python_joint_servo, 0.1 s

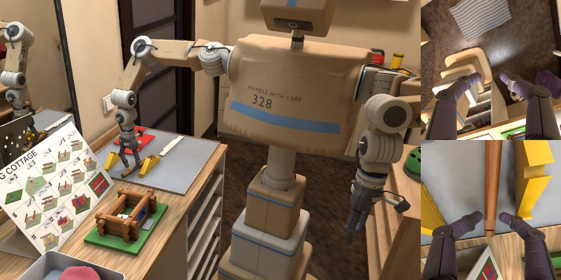R joints 57 93 -108 95 -39 -2 5, 152 -593 41, 0 0 -100, 8 100 0, 25, tips 0 -21 146, 0 21 146. L joints 109 41 -104 109 -84 13 -38, 372 289 268, 0 0 -100, 97 -25 0, 29, tips 0 23 146, 0 -22 147. Torso joints 584. Base. Camera 1085 265 841, -78 -40 -48, -47 88 3
right.servo_j([0.992, 1.627, -1.881, 1.656, -0.673, -0.036, 0.082])
right.gripper.move(0.025)
right.move_thumb(0.000, -0.021, 0.146)
right.move_index(0.000, 0.021, 0.146)
left.servo_j([1.906, 0.721, -1.818, 1.908, -1.464, 0.221, -0.658])
left.gripper.move(0.029)
left.move_thumb(0.000, 0.023, 0.146)
left.move_index(0.000, -0.022, 0.147)
torso.move(0.584)
base.move(0.000, 0.000, 0.000)

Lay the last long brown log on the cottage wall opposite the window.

right.servo_j([0.964, 1.592, -1.906, 1.627, -0.618, -0.034, 0.091])
right.move_index(0.000, 0.020, 0.146)
